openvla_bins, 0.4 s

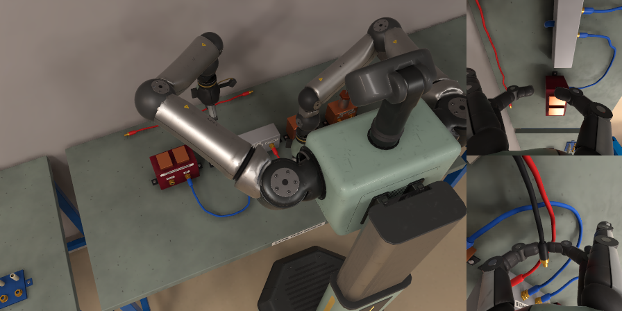R 234 40 1545, -1 66 75, -9 74 -66, 8, tips 0 -16 128, 23 89 140, 0 10 130, -23 78 145. L -79 -144 1466, 1 55 83, 30 79 -53, 30, tips 0 25 129, 23 -103 129, 0 -23 131, -23 -103 129. Base. Camera 1372, -4 -54 -84

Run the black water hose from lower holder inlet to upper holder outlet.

129 122 126 128 135 138 0 128 128 128 128 128 128 128 128 128 128 128 128 128 128 128 128 128 128 61 128 128 128 128 128 128 128 128 128 128 128 128 128 128 128
